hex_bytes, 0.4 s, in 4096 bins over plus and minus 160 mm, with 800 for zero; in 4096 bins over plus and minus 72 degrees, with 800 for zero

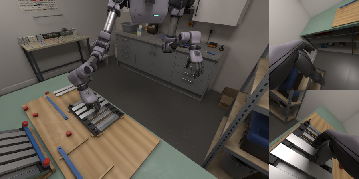R -240 586 587, 0 100 0, 75 0 -67, 30, tips 15 25 124, 23 70 126, 5 70 125, -12 42 57, -28 40 52. L 385 421 787, 0 100 0, -6 0 100, 96, tips 15 12 123, 26 -105 124, 5 -106 125, -16 -106 122, -40 -102 103. Base. Camera 634, 1 60 80, 100 -2 0

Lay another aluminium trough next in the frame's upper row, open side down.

7FF8187FB8008008009DB8017E37FC800800800800800800800800800800800800800800800800800800000800800800800800800800800800800800800800800800800800800
